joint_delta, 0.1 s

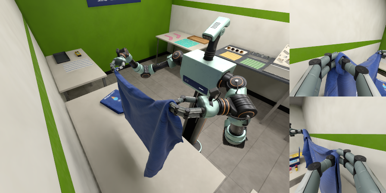R joints 46 38 99 92 -62 63, 639 -245 1479, 64 76 0, 76 -64 -1, 0, tips 0 -5 146, 12 5 148, -12 4 147. L joints 57 32 105 68 -69 84, 636 232 1558, 79 -62 0, -62 -79 0, 0, tips 0 7 146, 12 -6 148, -12 -6 147. Torso joints 849. Base. Camera 912 438 1895, -44 -61 -67, -81 59 0

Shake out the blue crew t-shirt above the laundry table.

R518500489495491507501t500530479i500474485m500476486 L479519493528522479500t500467479i500525486m500525486 B500500500
